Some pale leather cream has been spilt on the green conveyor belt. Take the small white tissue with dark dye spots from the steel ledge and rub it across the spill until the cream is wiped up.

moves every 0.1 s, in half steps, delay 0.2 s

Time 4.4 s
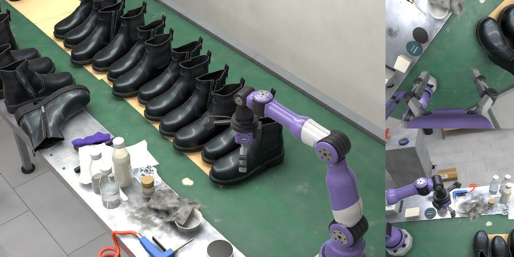C541 R524792557500600500510500599082

hold
R498500501501502502500
R495502504502504503495
R489504506505508506500
R482504509509512511493
R477506513511518514500
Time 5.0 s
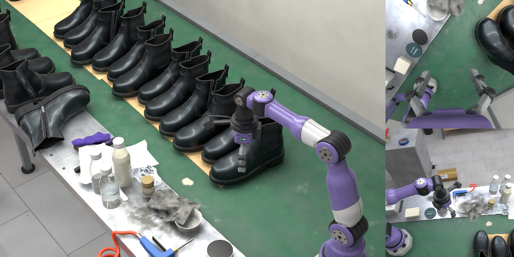C541 R523793558497600502513498599077

R472506517512520519494
R470506516512522521500
R470508516512522521495
R471508515510522523500
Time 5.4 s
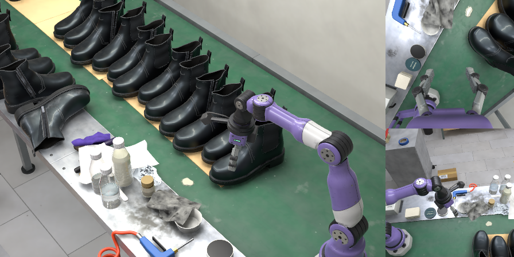C541 R517794561485598512529493595066

R472506517511522524495
R469508519509520524500
R465514520507518522494
R458524528507516522500
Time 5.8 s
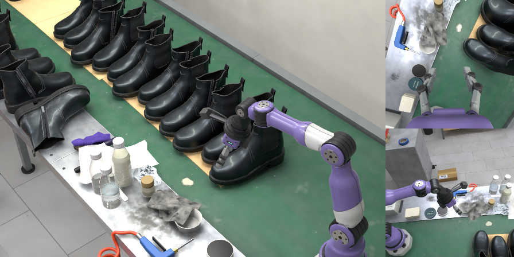C541 R510796565471593523545492589056

R450536534509512521494
R442548540509508518500
R436556545508506517494
R431560549508504517500
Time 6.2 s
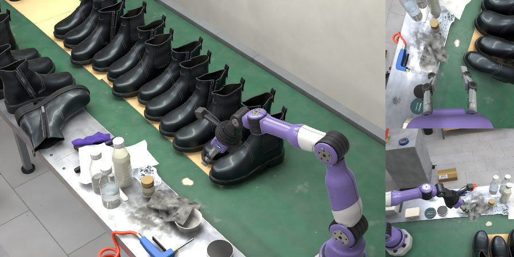C541 R499804572461586531555495583044

R430562550508504517495
R431562549508504517500
R431562549508504517495
R436558545508504517500
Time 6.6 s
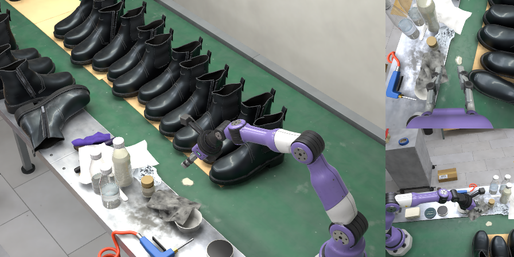C541 R484817583452579537558497581032

R445550540507504515500
R458538531506502511500
R472526519503500508500
R486514511
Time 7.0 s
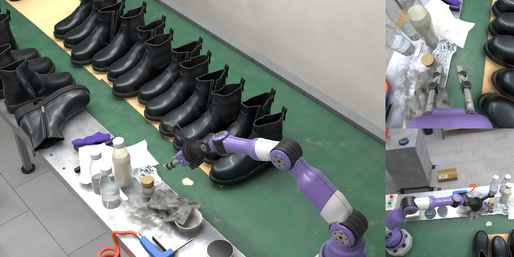C541 R471828592445573542561500580027

R497506505501500502503
R498500501501500502503
R500500500500500500503
R500500500500500500497
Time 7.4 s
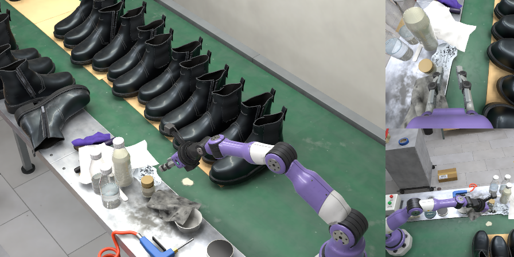C541 R469830593444571543561500580029

hold
hold
R492510503
R485520507501500502500
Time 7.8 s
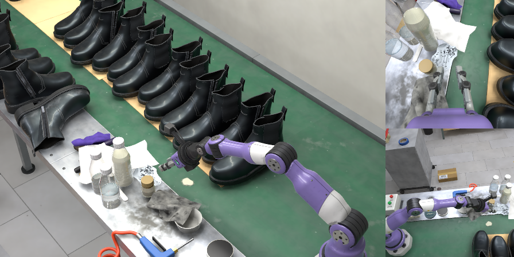C541 R469830593444571543561500579026

R474534513502500503500
R464544518504498505497
R462550520505498506500
R468548518
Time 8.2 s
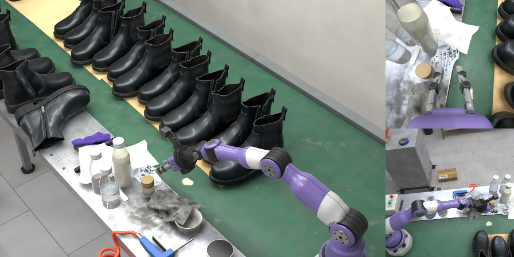C541 R464837596442569543560500580026

R477540513502500503500
R485528507
R492518503
R497512502
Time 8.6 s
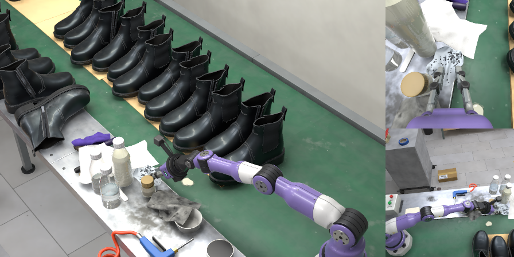C541 R458846599441567544560500580023

R498506501
hold
R500502500500500500490
R500502500500500500490
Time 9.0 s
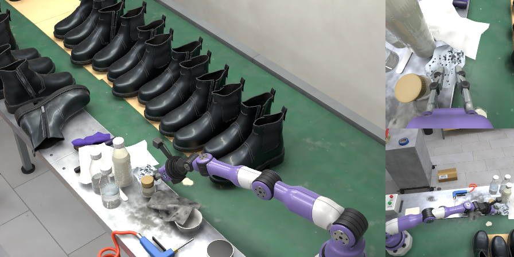C541 R458848599440567544560500580023

R502502499500500500490
hold
hold
R500502500502500499491
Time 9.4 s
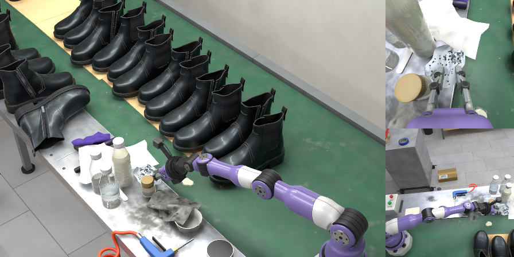C541 R458848599440567544560501580018

R500502500502500499494
R500502500500500500494
R500502500500500500494
hold
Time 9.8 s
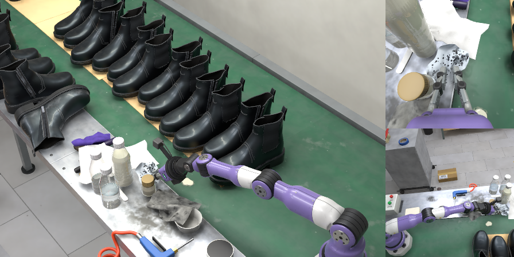C541 R458848599440566545560500580013

R500502500499500498495
hold
R502500499500500500500
hold
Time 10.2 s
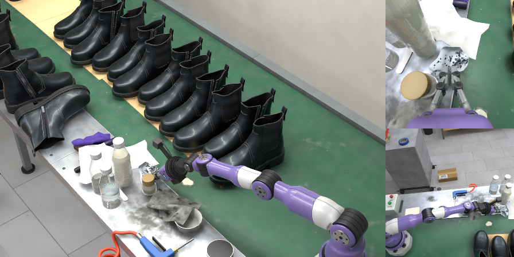C541 R458848599440567544560500580004

R500500500500500500490
hold
hold
hold
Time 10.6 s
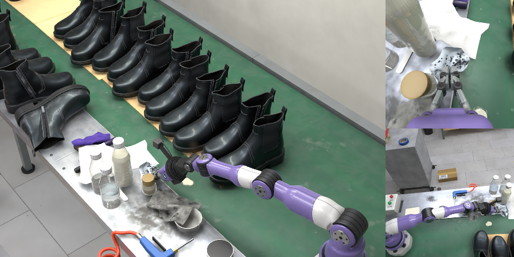C541 R458848599440567545560500580001

hold
hold
R503498500499500498500
R506496501498500497500
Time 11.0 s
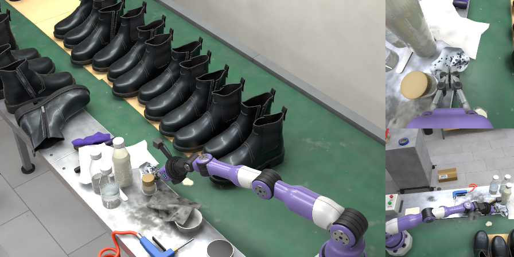C541 R458848599440567545560500580001

R511494501495500494500
R516492500494502492500
R521494501491504489500
R528498503489504486500
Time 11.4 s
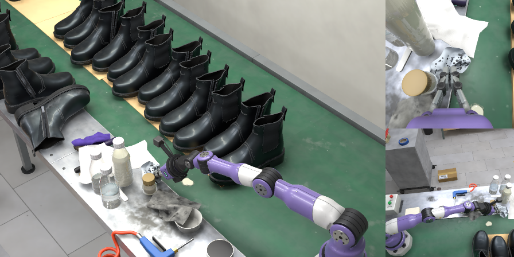C541 R460846599443570543560500580001

R531500504489504486500
R530500502490504487500
R528502501490504487500
R527502502491504489500
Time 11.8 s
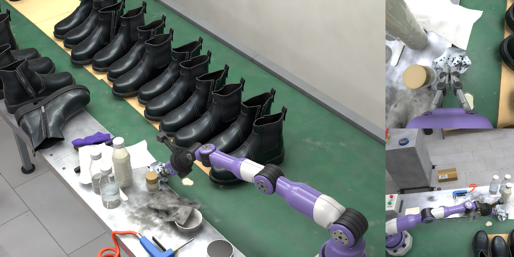C541 R467846600452579538563500578001

R527502502491504489500
R527502502491502489500
R526504500493502491500
R524504501493504491500
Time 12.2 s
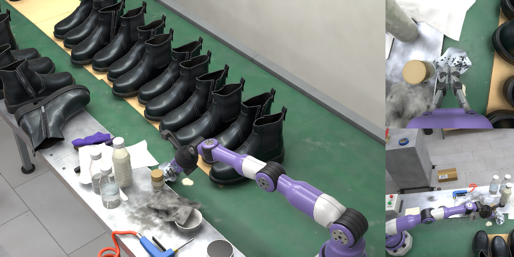C541 R473846600460585534565500576001

R524502499491504489500
R525502496491502489500
R523502490490502490500
R520504484490502490500
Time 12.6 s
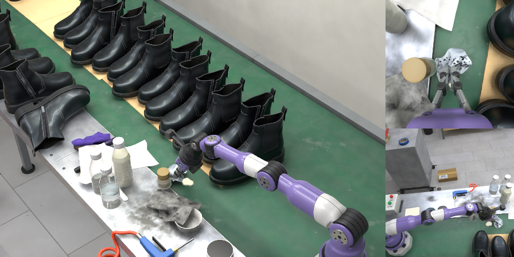C541 R478847600467590529566500575001

R516504485493500491500
R512506486494498492500
R507506489496500495500
R504504492498500497500
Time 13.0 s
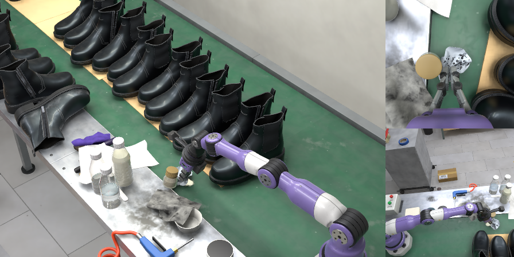C541 R482848597473594523566500575001

hold
hold
hold
R502500496
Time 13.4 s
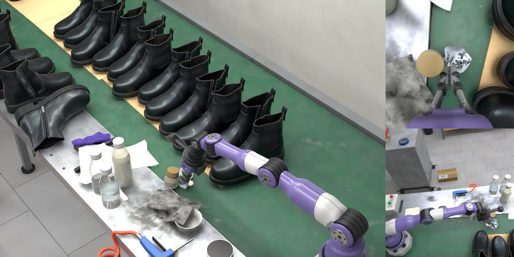C541 R482848596475594522566500575001

R504500489
R505500481500498500500
R506500475500496500500
R505500478
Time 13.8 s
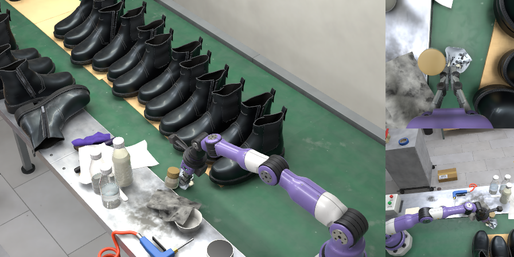C541 R483848593475594522566500575001

R506500485
R505500496
R502500509
R499500518500502500500
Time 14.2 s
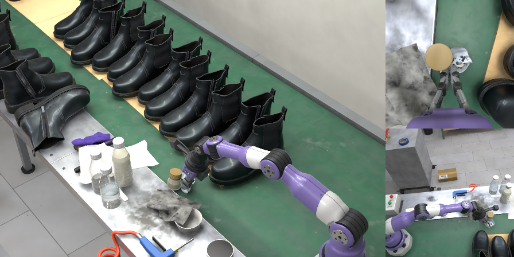C541 R484849590474594522565500576001

R499500524500504500500
R497500522
R496500514500502500500
R496500501500500500500
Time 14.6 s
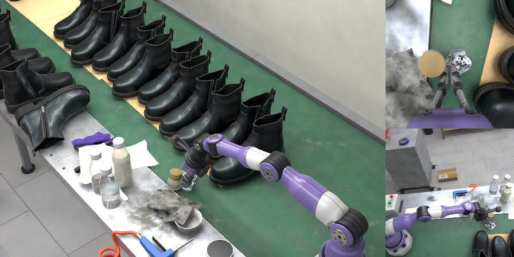C541 R484848595475594522566500575001

R499500488500498500500
R500500480500496500500
R501500476
R504500476500498500500
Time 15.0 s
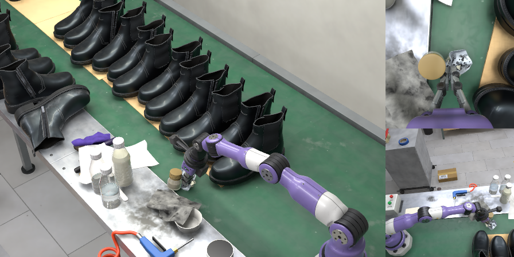C541 R483849593475594522565500576001

R505500483500498500500
R505500496
R502498509500502500500
R500500520500504500500
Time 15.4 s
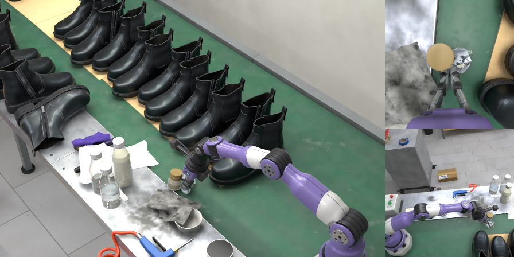C541 R484848590474594522564500577001

R500500526500504500500
R499500521
R498500514500502500500
R496500501500500500500
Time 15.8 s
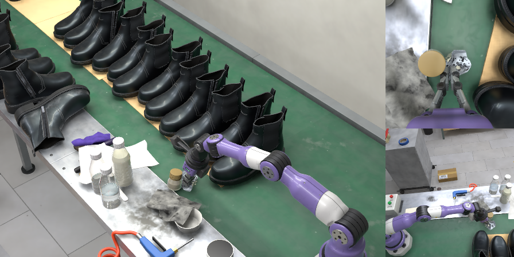C541 R484848594475594522566500575001

R497500490500498500500
R498500478500496500500
R500500474500496500500
R503500478
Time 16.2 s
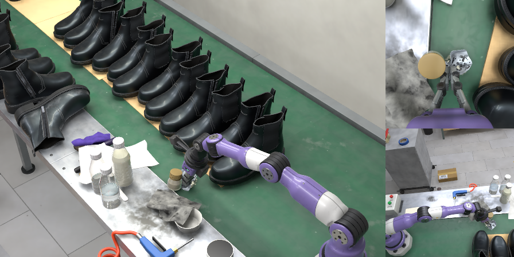C541 R483848592474594522565500576001

R505500483500498500500
R505500496
R503500508500502500500
R502500519500504500500
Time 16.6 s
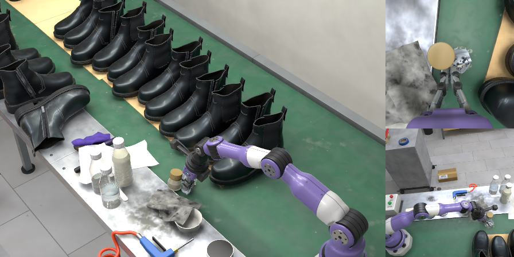C541 R484848589474594522564500577001

R501500524500504500500
R500500523500504500500
R498500514
R497500502500500500500
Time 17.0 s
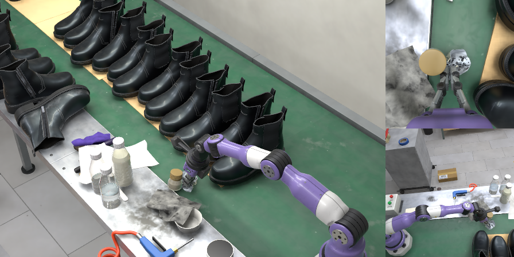C541 R484848593475594522566500575001

R497500490500498500500
R497500480500496500500
R497500474500496500500
R501500476500496500500
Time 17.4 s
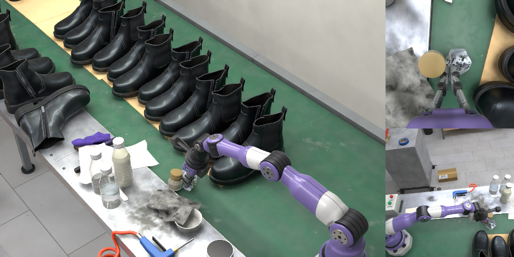C541 R484848592474594522565500576001

R505500483
R505500496
R505500509500502500500
R503500520500504500500
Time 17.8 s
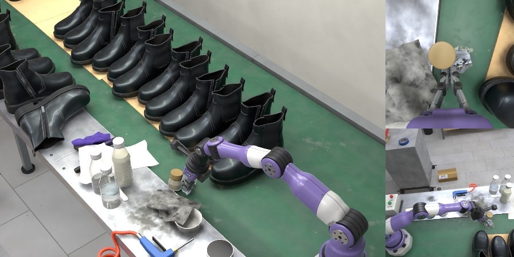C541 R484848588474594522564500577001

R501500524500506500500
R500500520
R500500516500502500500
R499500508
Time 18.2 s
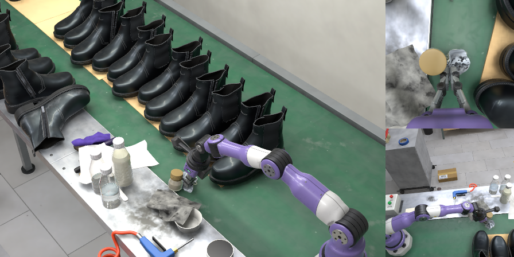C541 R485848593475594522566500575001

hold
hold
hold
R499500496
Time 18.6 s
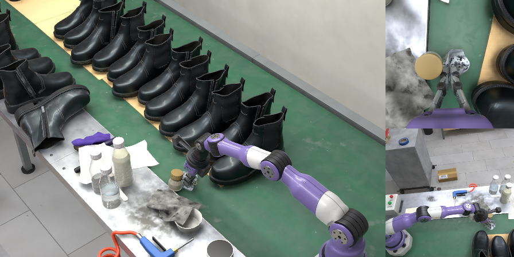C541 R485848594475594522566500575001

R501500489500498500500
R504500482
R503500478500496500500
R504500479
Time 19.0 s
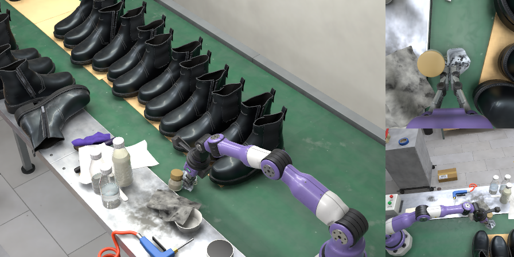C541 R485848592474594522566500575001

R506500485
R508500497
R506500508499502498500
R504500518500504500500
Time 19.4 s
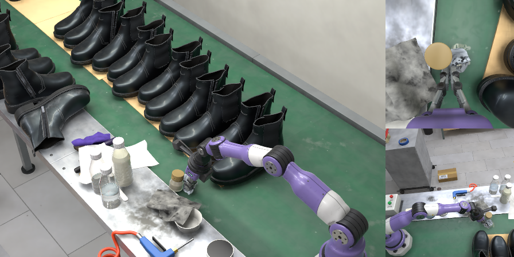C541 R486849589474594522565500576001

R505500522500504500500
R503500520500504500500
R498500514
R497500502
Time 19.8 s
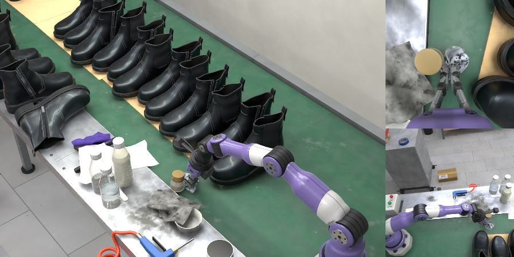C541 R487848593475594523567500574001

R497500490500498500500
R500500480500496500500
R499500476500496500500
R501500479
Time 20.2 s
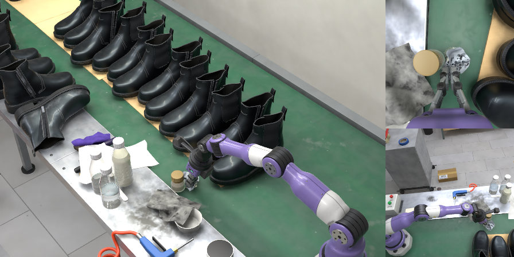C541 R487848591475594522566500575001

R505500483500498500500
R506500495
R506500508500502500500
R504500518500504500500
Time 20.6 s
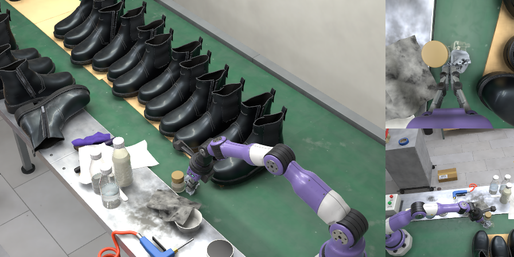C541 R487849588474594522565500576001

R505500522499504498500
R502500519500504500500
R499500511
R498500501500500500500
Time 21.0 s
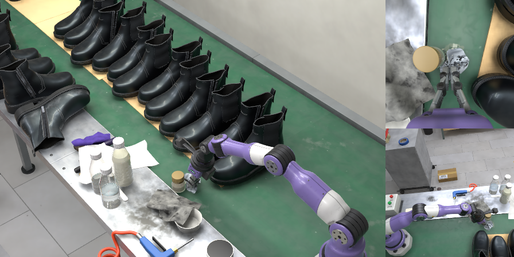C541 R488848592475594523567500574001

R498500491500498500500
R498500481500496500500
R499500476500496500500
R501500479
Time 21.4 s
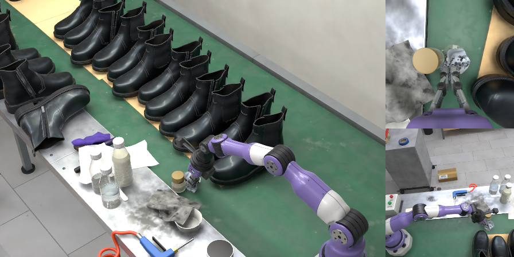C541 R488849590475594522566500575001

R503500485500498500500
R503500498
R505500509499502498500
R504500518499504498500
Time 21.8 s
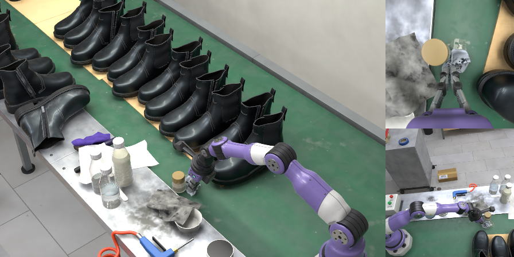C541 R488848587474594522565500576001

R505500522500504500500
R502500519500504500500
R498500514
R495500504
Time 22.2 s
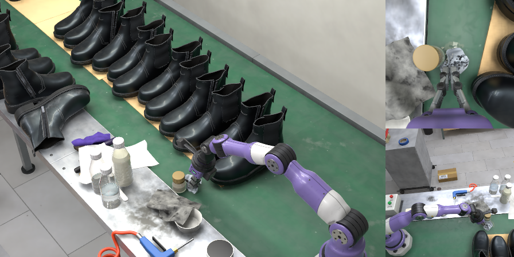C541 R489848591475594522567500574001

R494500492500498500500
R495500484500496500500
R497500480500496500500
R501500482
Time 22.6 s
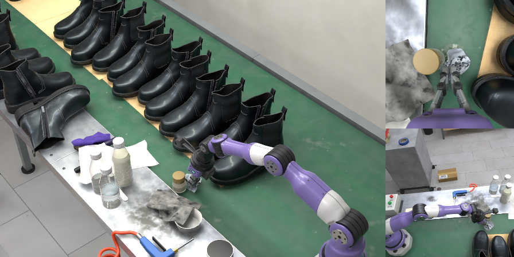C541 R488848590475594522566500575001

R503500488500498500500
R503500498500500500500
R503500508
R504500518500504500500
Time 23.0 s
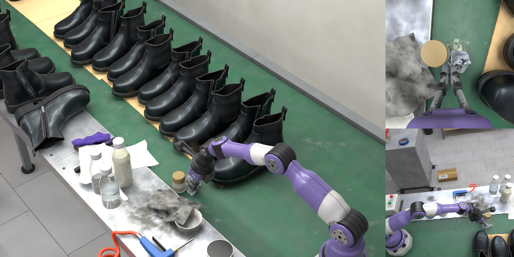C541 R488848588475594522565500576001

R503500523
R500500520500504500500
R498500514
hold
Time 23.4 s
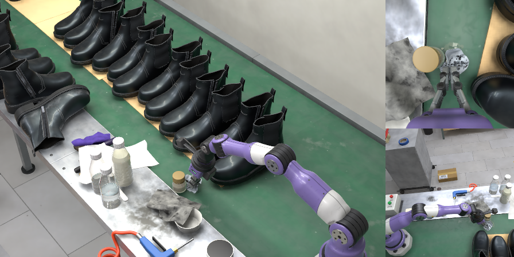C541 R489848592475594522567500574001

R500500503
hold
hold
R490500510
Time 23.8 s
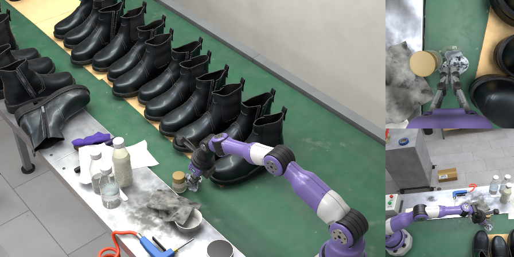C541 R488848593475594523567500574001

R483502521
R480502523500502500500
R480500520
R487500513
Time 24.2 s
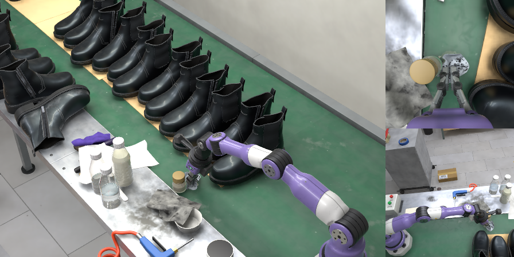C541 R485849596475594523568500574001

R495500504
R505500491
R514500479500498500500
R518500471
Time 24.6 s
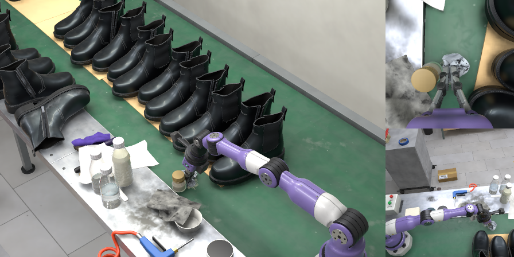C541 R484849597475594523568500573001

R518500468500498500500
R513500472500496500500
R508500481
R503500498
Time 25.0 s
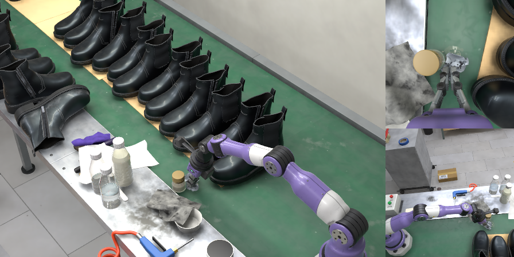C541 R488849591475594523566500575001

R498500514500502500500
R491502527500504500500
R485500532500504500500
R481500530
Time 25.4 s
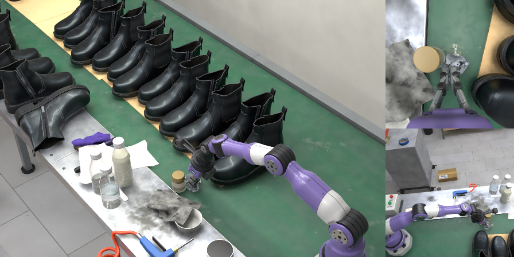C541 R487849593475594523567500574001

R480500523
R489500511
hold
R505500491
